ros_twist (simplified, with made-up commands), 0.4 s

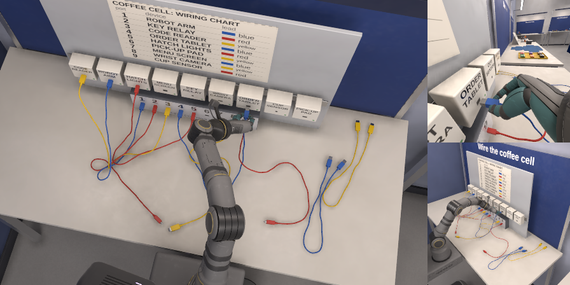R 626 -9 191, 74 -6 -67, -12 -99 -4, 4, tips 12 28 104, 14 50 106, 6 38 53. Base. Camera -86 -53 1755, 36 8 -93, 20 -98 0

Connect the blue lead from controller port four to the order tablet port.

twist: {linear: {x: 0.012, y: -0.001, z: 0.000}, angular: {x: 0.04, y: 0.04, z: -0.03}}
gripper: {position: 0.000}
thumb: {thumb_x: 0.000, thumb_y: 0.000, thumb_z: 0.000}
index: {index_x: 0.000, index_y: 0.000, index_z: 0.000}
middle: {middle_x: 0.000, middle_y: 0.000, middle_z: 0.000}
cmd_vel: {linear: {x: 0.000, y: 0.000}, angular: {z: 0.000}}
